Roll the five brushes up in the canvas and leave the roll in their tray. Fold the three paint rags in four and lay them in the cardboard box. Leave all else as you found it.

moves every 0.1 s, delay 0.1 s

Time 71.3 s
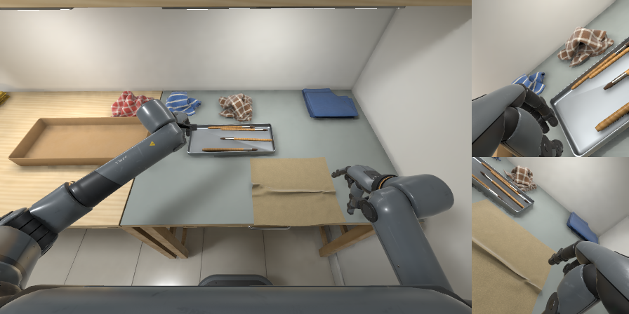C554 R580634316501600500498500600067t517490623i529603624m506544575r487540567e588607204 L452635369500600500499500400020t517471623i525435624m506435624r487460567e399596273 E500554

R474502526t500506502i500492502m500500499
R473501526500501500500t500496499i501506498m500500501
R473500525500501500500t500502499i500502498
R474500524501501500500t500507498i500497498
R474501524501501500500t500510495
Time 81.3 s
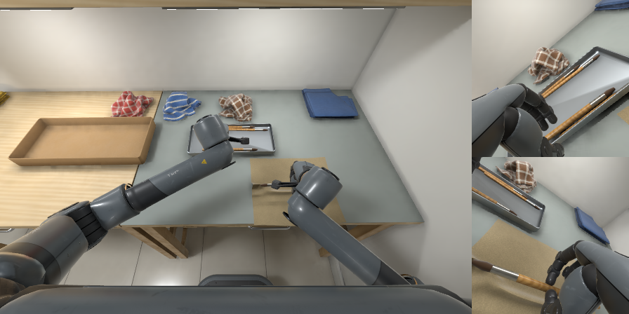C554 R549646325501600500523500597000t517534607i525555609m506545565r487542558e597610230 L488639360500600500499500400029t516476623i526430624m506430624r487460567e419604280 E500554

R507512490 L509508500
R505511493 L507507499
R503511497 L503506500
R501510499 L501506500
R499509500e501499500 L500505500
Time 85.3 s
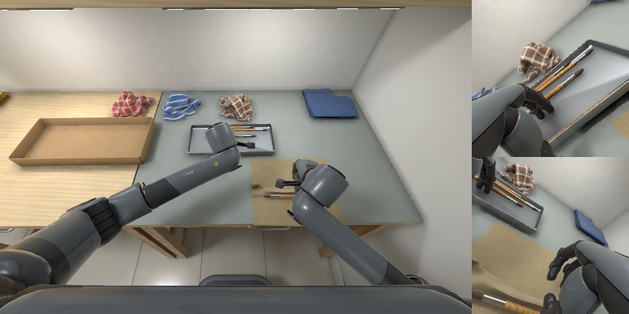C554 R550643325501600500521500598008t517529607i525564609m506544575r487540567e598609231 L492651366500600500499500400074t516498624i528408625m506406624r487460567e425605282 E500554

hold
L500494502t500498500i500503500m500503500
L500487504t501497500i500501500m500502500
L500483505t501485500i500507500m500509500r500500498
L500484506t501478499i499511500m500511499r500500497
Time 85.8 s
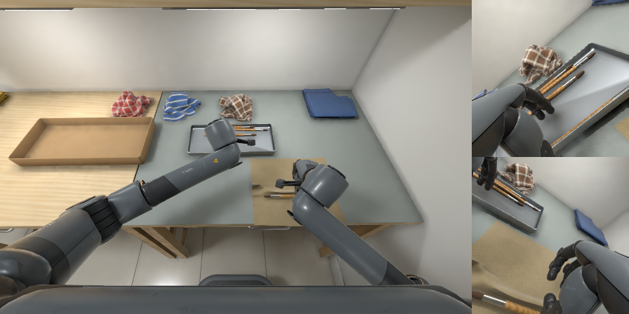C554 R550643325501600500521500598008t517529607i525564609m506544575r487540567e598609230 L492647367500600500499500400070t517496624i528410625m506408624r487460567e425604283 E500554

L500490512t500500499i500503500m500503500r500500501
L500498518t500503500i500504500m500504501r500500502
L500502521t499500500i500505500m500508501
L500502521t500493500i499509500m500512500
L500501521t500489500i499512500m500513500
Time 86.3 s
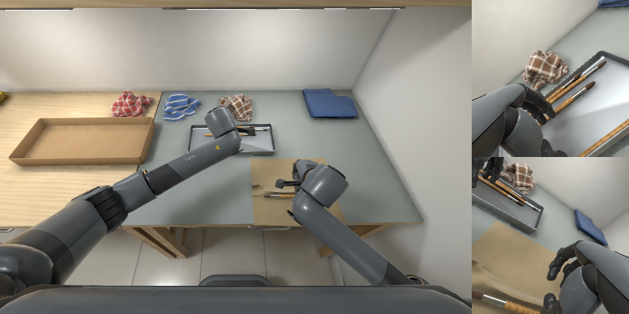C554 R550643325501600500521500598008t517529607i525564609m506544575r487540567e598609230 L492645375500600500499500400048t517485624i527421625m506421625r487460567e428601287 E500554

L500500521t500494499i500504499m500503499r500500499
L499500522t501482496i499509498m500508497r500500497
L500501521t500499500i500505500m500504500r500500501
L500504513t500500501i500503501r500500501
L500506505t499502502i500502501m500502502e501497503
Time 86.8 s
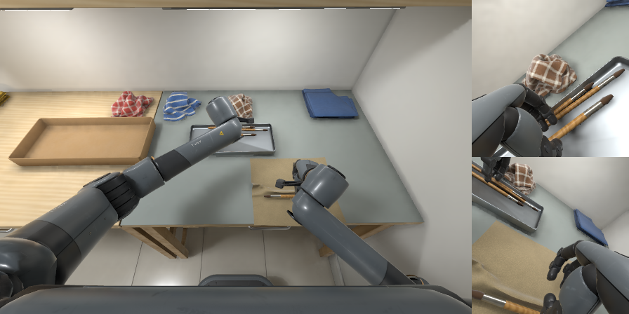C554 R550643325501600500521500598008t517529607i525564609m506544575r487540567e598609230 L492645386500600500499500400023t517472622i525433624m506433624r487460566e434597293 E500554

L499508500t500498501i500504500m500504500
L499507501t500496500
L500508500t501489497i499506498m500506498r500500499
L500508499t501485496i499508498m500507498r500500497
L500505496t500499500i500501500m500500501r500500501
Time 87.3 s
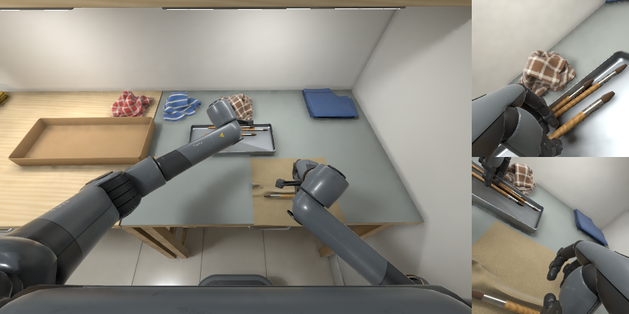C554 R550643325501600500521500598008t517529607i525564609m506544575r487540567e598609230 L492649387500600500499500400011t517466622i525439624m506439624r487460566e435597294 E500554

L500502493t500501500i500500501m500499500r500500499
L500501491i500499500m500499500r500500498
L500501491t500498499i500502499m500502499
L500500492t500497500r500500497
L499500491m500502500
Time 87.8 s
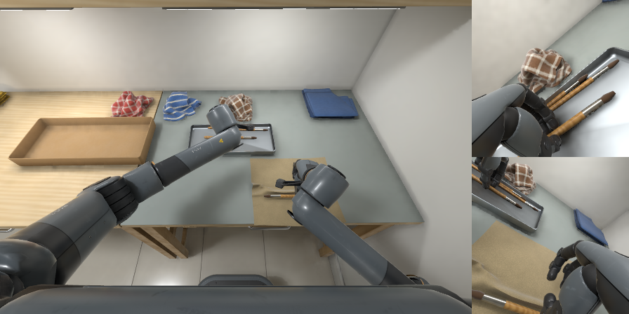C554 R550643325501600500521500598008t517529607i525564609m506544575r487540567e598609230 L492650383500600500499500400008t517464622i525440623m506440623r487460563e433599291 E500554

L499500491r500499498
L500501492t500499500i500501500
L500501495i500502500
Lm500501500
hold
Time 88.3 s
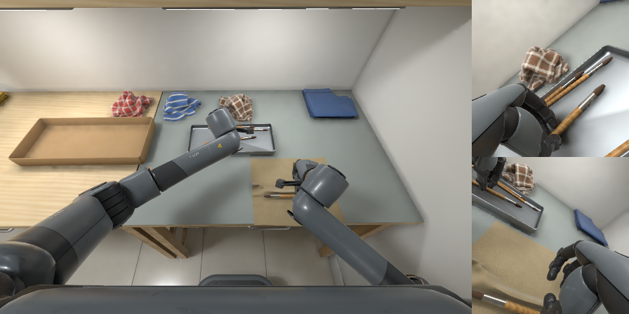C554 R550643325501600500521500598008t517529607i525564609m506544575r487540567e598609231 L492650380500600501499501400006t517463622i525440624m506441624r487459561e431600289 E500554

Lt500498500r500500499
Lt500499500
Lt500501500i500501500m500499500
hold
Lt500502500r500500501
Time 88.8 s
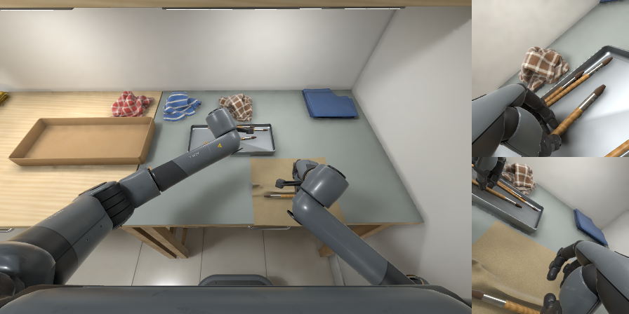C554 R550643325501600500521500598008t517529607i525564609m506544575r487540567e598609231 L492650380500600500499500400007t517464622i525440624m506441624r487459560e431600289 E500554

Li500501500
L500499500t500499500i500501500
L500497500t500499500i500499500r500500499
L501496500t500501500i500498500m500498500r500500499
L500494500t500502500i500497500m500497500
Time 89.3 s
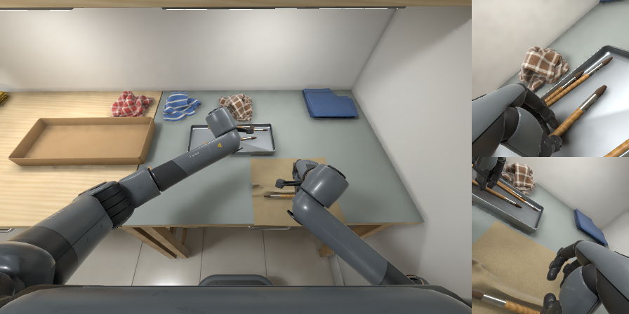C554 R550643325501600500521500598008t517529607i525564609m506544575r487540567e598609230 L492650379500600500499500400008t517465623i525439624m506441624r487459560e431600289 E500554

L498483500t500504500i500497500m500496500r500501502
R499499501 L493473500t500504501m500496501r500501504
R493498510 L477476496t500504501i500498500r500501505
R487497519 L460485492r500500504e465498488
R484495523 L451490491e460497484
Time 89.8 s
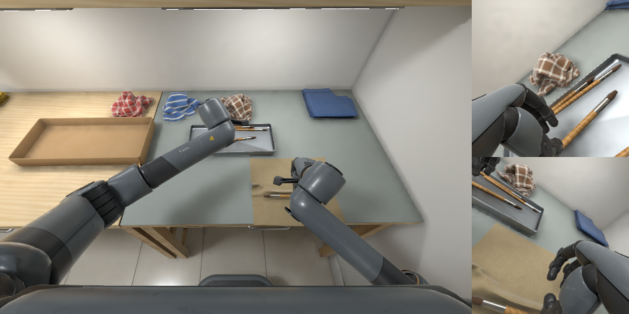C554 R548643328501600500521500598008t517529607i525564609m506544575r487540567e596610233 L485640378500600500499500400018t517470623i525436624m506436624r487460565e426599289 E500554

R484495523 L450490491t500501500e462495482
R485496522 L451490490r500500501
R484496522 L453491490
R476498526e483503534 L458493491
R468500531 L463495494
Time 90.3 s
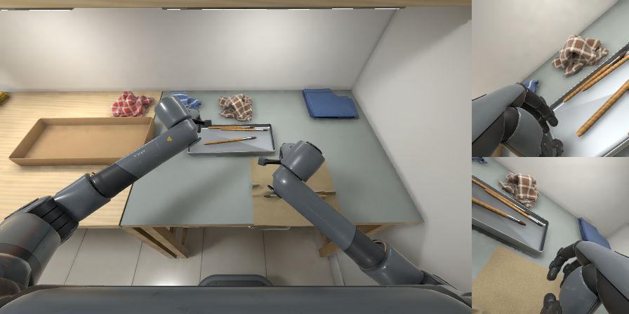C554 R539641340501600500521500598008t517529607i525564609m506544575r487540567e589613247 L460635373500600501499501400019t517471623i525435624m506435624r487460567e406597279 E500554

R465501534 L465497495
R465500534 L466497495
R466498535 L465496494
R466498536 L467496494
R467502534 L479498496
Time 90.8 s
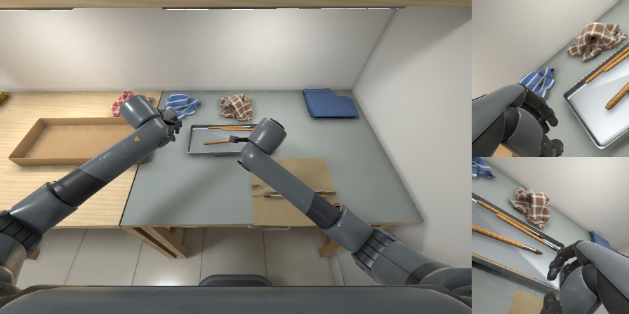C554 R521640359501600499521501598008t517529607i525564609m506544575r487540567e575613268 L441633370500600500499500400019t517471623i525435624m506435624r487460567e395593270 E500554

R468507532501501500500t500499500
R468509529e473486527
R467508527501501500500i500501500e479479532
R468507527501502501500e482474534
R471506526501502501500e478476528
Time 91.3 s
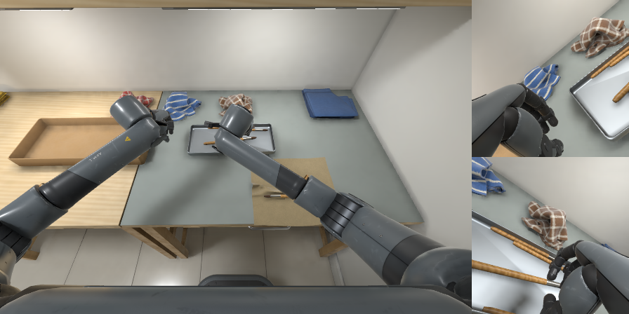C554 R503644375502600499523500597009t517528607i526564609m506544575r487540567e559605285 L437633369500600500499500400019t517471623i525435624m506435624r487460567e392592267 E500554

R482503517
hold
hold
hold
hold
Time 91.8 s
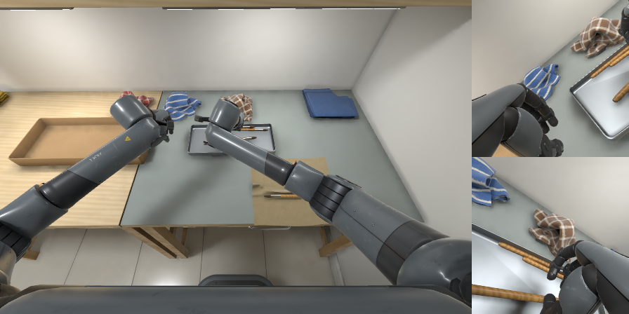C554 R497645381501600500524500597009t517528607i526565609m506544575r487540567e553599293 L437632369500600500499500400019t517471623i525435624m506435624r487460567e392592268 E500554

hold
R499501500
R499501500 L499500500e498497501
hold
hold
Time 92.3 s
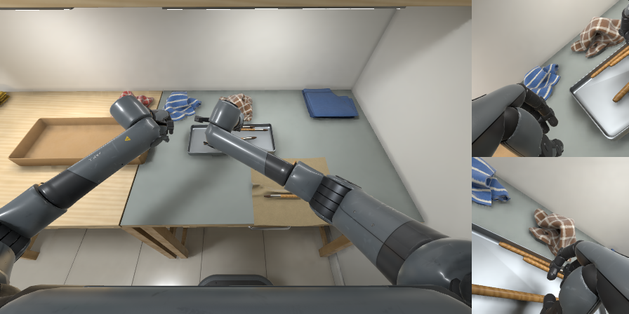C554 R497645381501600500524500597009t517528607i526565609m506544575r487540567e553599292 L437633369500600500499500400019t517471623i525435624m506435624r487460567e392591268 E500554

hold
R500506500500494500500
R501512500500489500500
R502515499500487500500
R501515499500487500500
